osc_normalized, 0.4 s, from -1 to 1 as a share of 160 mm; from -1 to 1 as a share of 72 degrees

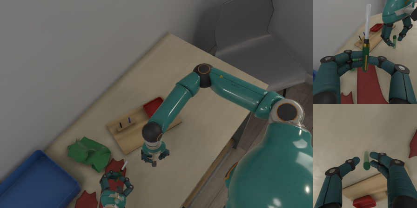R 470 -1 808, 0 -2 -100, 84 54 -1, 23, tips 0 -21 146, 12 20 147, -12 20 146. L 539 153 891, 41 -85 -34, -88 -27 -40, 7, tips 0 13 129, 12 -11 130, -12 -11 130. Base. Camera 182 417 2010, 29 -46 -84, -88 -48 -4

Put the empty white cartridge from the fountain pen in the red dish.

[0.007, 0.000, 0.206, 0.014, -0.003, -0.014, 0.63, 0.000, 0.000, 0.000, 0.000, 0.000, 0.000, 0.000, 0.000, 0.000, 0.000, 0.000, 0.000, 0.000, 0.000, 0.000, 1.00, 0.000, 0.000, 0.000, 0.000, 0.000, 0.000, 0.000, 0.000, 0.000, 0.000, 0.000, 0.000]
